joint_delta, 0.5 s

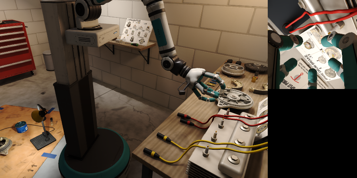R joints 15 59 98 5 -47 -94, 784 -215 208, 89 -31 -34, 32 95 -3, 61, tips 0 -39 147, 36 -12 147, 23 31 147, -22 30 147, -36 -11 147. Torso joints 891. Base. Camera 628 -977 586, -25 84 -48, 96 29 2

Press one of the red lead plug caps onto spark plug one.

R508400564485748479503t500499500i502499500m501501500r498502500l498499500 B500500500
